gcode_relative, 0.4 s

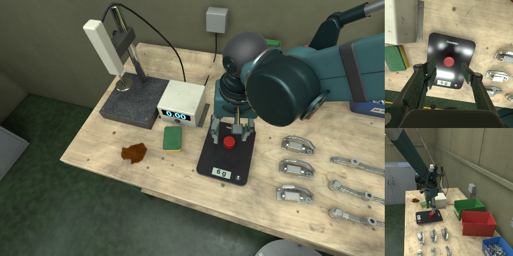R 683 106 97, 0 0 -100, -57 -82 0, 76. Camera 449 317 658, 48 -17 -86, -46 -89 -8

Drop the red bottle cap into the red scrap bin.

G91 G1 X-0.7 Y1.4 Z-40.2 A0.0 B0.0 C0.0 S70.5
